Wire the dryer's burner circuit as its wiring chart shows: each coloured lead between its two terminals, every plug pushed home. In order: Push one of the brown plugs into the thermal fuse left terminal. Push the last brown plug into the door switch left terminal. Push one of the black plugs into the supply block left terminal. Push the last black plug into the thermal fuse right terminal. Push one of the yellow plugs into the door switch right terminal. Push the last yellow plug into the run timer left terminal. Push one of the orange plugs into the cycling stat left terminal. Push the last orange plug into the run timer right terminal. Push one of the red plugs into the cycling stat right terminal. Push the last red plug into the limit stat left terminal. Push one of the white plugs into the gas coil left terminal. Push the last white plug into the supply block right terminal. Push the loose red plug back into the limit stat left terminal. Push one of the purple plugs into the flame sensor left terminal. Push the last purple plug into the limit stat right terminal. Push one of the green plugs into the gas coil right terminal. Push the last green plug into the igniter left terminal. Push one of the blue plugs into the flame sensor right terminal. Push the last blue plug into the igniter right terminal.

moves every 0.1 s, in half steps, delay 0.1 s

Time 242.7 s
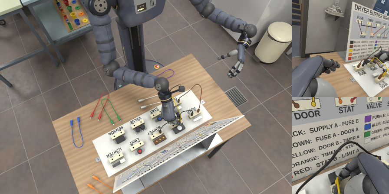C563 R530772352554583489474504403001t515535625i516557625m507545564r490542557l479541552e441748420 L593749420424559473473509596096t515512623i521394624m504394625r487393622l472396602e582744519

hold
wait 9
R500508500
R500510500t501513496i502489496m500500499r499501499l500501500
R500510500t501514496
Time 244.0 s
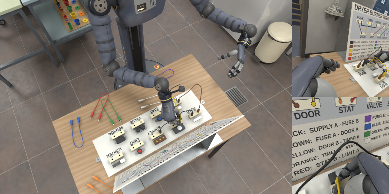C563 R530773352554583489474504403001t516535625i516556625m507545564r490542557l478541551e441748420 L593749420424559473473509596096t515512623i521394624m504394625r487393622l472396602e582743519

Ri502488496
hold
hold
Rt500512496i501490496
Rt500506498i501497498m500499504r500499504l500500501
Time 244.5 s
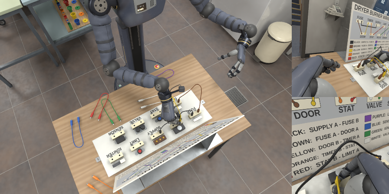C563 R530773352554583489474504403001t516535625i516557625m507545563r490543556l478542551e441748421 L593749420424559473473509596096t515512623i521394624m504394625r487393622l472396602e582743519

Rt499498499i499504500m500497506l500499505
Rt499495500i499506501m500499506r500498508l501498505
Ri499507501l500499503
Rt499496500i499504500m500500502l500500502
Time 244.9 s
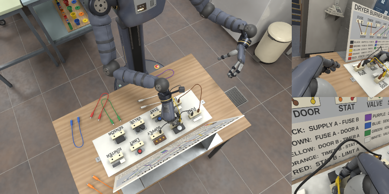C563 R530774352554584489474504404005t515532624i515561626m507543569r490541563l478540556e441748421 L593749419424559473473509596096t515512623i521394624m504394625r487393622l472396602e582744519

Rt500499500i500502500m500500502r500500502l500500502
Rm500500502
Rm500500502
Rm499500502
Rm499500502l500499501
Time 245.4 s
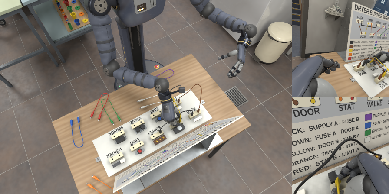C563 R530774352554584489474504404008t515530624i516563626m506543573r490540566l478540558e441748421 L593749420424559473473509596096t515512623i521394624m504394625r487393622l472396602e582743519

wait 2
R500496500l501500501
R498492501i499501500
R499490503i499500500
R497490504
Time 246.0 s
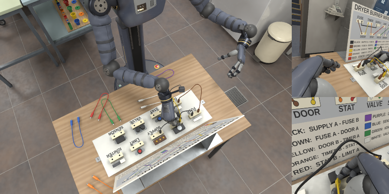C563 R530773352554584489474504403008t515530624i515564626m506543574r490541566l479539560e441748421 L593749419424559473473509596096t515512623i521394624m504394625r487393622l472396602e582743519

R497490504i500499500
R497492504
R499494503
R500498500
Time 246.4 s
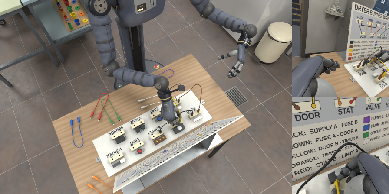C563 R530771353554584489474504403008t515530624i515563626m506543574r490541566l479539560e441748421 L593749420424559473473509596096t515512623i521394624m504394625r487393622l472396602e582743519

hold
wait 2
R502500499
hold
hold
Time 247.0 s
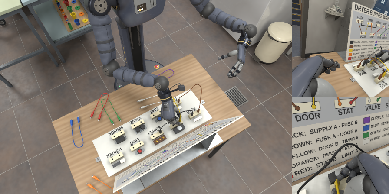C563 R530771353554584489474504404008t515530624i515563626m506543574r490541566l479539560e441748421 L593749420424559473473509596096t515512623i521394624m504394625r487393622l472396602e582743519

hold
Rt500505500i501494500
hold
Rt500505500i501494500
Ri500494500
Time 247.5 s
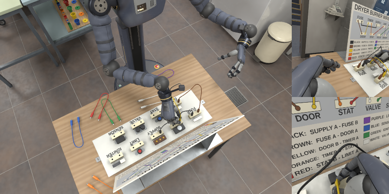C563 R530771353554584489474504403002t515534625i516558626m506543574r490541566l479539560e441748421 L593749420424559473473509596096t515512623i521394624m504394625r487393622l472396602e582743519

Rt500505498i500494498
Rt501510497i502489496m500500497r500500497l500500497
Rt501512497i502488496
Rm501500497r500500497l501500497
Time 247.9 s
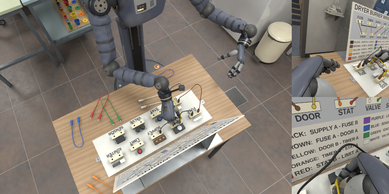C563 R530771353554584489474504403000t515535625i516557626m506543571r490540563l479540557e441748420 L593749419424559473473509596096t515512623i521394624m504394625r487393622l472396602e582744519

Rm501500497r500500497l501501498
Rm500500497l501501498
Rm500500497r500500497l500500498
Rm500500497r500501497l500500498
hold
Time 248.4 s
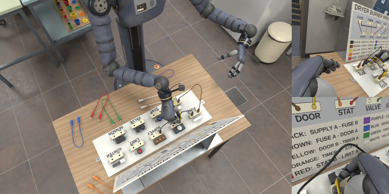C563 R530771353554584489474504403000t515535625i516557626m506543567r490541560l479540554e441748420 L593749420424559473473509596096t515512623i521394624m504394625r487393622l472396602e582743519

R500502500t502516495i503484494m500500497r500501498l500501498
R499504498t502520493i504480492r500501498l500501498
R499506498i503479492m500501498r500501498
R501506497t502520493m500501498l500501499
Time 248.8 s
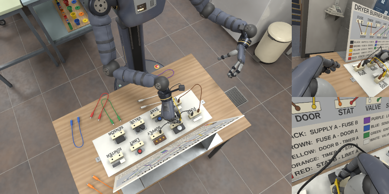C563 R530771353554583489474504403000t515536625i523555626m507544565r490542557l478541552e441748421 L593749420424559473473509596096t515512623i521394624m504394625r487393622l472396602e582743519

R500506496i494487494r500501499l500501499
R496508495i495494496m500501499
Ri497491495
Ri501489495
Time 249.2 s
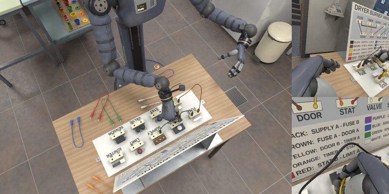C563 R531771353554583489475504403000t511541623i519546623m507545563r490543556l478542551e441748421 L594749420424559473473509596096t515512623i521394624m504394625r487393622l472396602e582743520

Ri499490495
Ri497491496
hold
Rt503512495i497492496m500500501
Rt503503498i495503499m500499505r500500503l501498503
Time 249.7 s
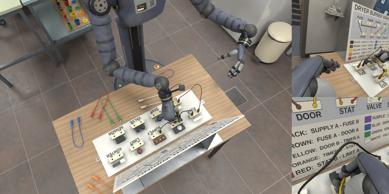C563 R531771353554583489475504403000t513541623i522546624m507545563r490543556l478542551e441748421 L594749420424559473473509596096t515512623i521394624m504394625r487393622l472396602e582744519

Rt502492501i494514502m500500506r500497505l501498506
R494508496t503489502i495517502m500498508r500498505l501498507
Rt503488502i496518502m500499507
Rt502491501i497514501m500499504r500500502l500499503
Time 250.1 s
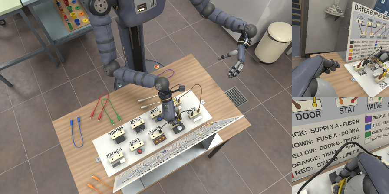C563 R530772352554584489474504403009t515530625i515564625m507543573r490541562l479540558e441749421 L593749419424559473473509596096t515512623i521394624m504394625r487393622l472396602e582744519

Rt500497500i499504500m500500502r500500502
Rt500501500i500499500r500500502
Ri500497500r500500502
Rr500500502
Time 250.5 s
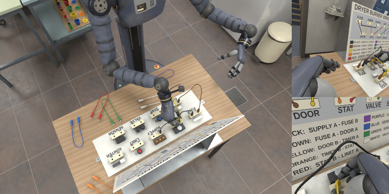C563 R530772352554584489474504404011t515529625i515566625m507543574r490540564l479539559e441749421 L593749419424559473473509596096t515512623i521394624m504394625r487393622l472396602e582744519

Rr500500502
Ri500499500
hold
R500500500499500498500
R499498503496500495500
R497496504491500491500
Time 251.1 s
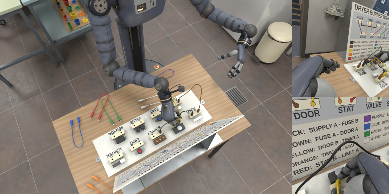C563 R530772352555583488474504403010t515529625i515565626m507543574r490540566l479539559e440749421 L593749420424559473473509596096t515512623i521394624m504394625r487393622l472396602e582743519

R497494504489500490500
R496492502489500492500
R495492504489500492500
R497494504492500493500
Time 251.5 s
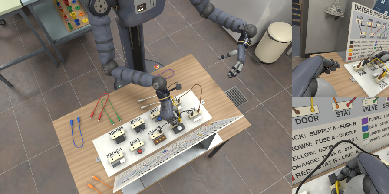C563 R530770353560578482474497403009t515529625i515565626m507543574r490540566l479539559e437751424 L593749420424559473473509596096t515512623i521394624m504394625r487393622l472396602e582743519

hold
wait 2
R498500501
hold
hold
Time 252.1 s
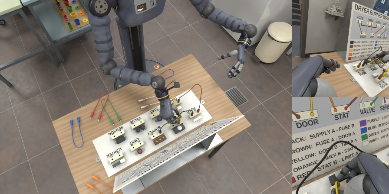C563 R529770353562576480474496403009t515529625i515565626m507543574r490540566l479539559e436751425 L593749420424559473473509596096t515512623i521394624m504394625r487393622l472396602e582744519

hold
R500500500t500506500i501494500
hold
Rt500506500i501494500
Rt500506500i501494500
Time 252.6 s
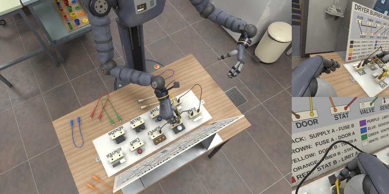C563 R529770353562576480474496403002t515534625i516559626m507543574r490540566l479539559e436751425 L593749420424559473473509596096t515512623i521394624m504394625r487393622l472396602e582744519

Rt499501499i500496500
Rt500507498i501494498
Rt501513496i502488496m500500497r500500497l500501498
Rl501500497
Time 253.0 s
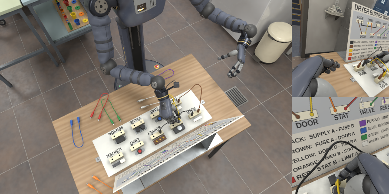C563 R529770353562576480474496403000t515536625i516557626m507543572r490540564l479539558e436751425 L593749419424559473473509596096t515512623i521394624m504394625r487393622l472396602e582744519

Rm500500497r500500497l501501497
Rm500500497r500500497l501501498
Rm500500497r500500497l500500498
Rm500500497r500500497l500500498
hold
Rm500500497r500501497l500501498
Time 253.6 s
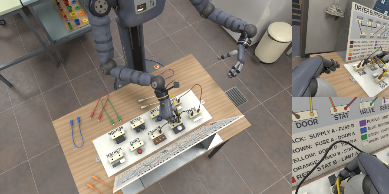C563 R529770353562576480474496403000t515536625i517557626m507543567r490540560l479540554e436751425 L593749420424559473473509596096t515512623i521394624m504394625r487393622l472396602e582744519

hold
R502500499503500505500t501513496i501487496m500500497r500501498l500501498
R505498496509500514500t501514496r500501498l500501498
R508498494514500520500i502487495m500501498
R510500493515500522500r499501499e533478467
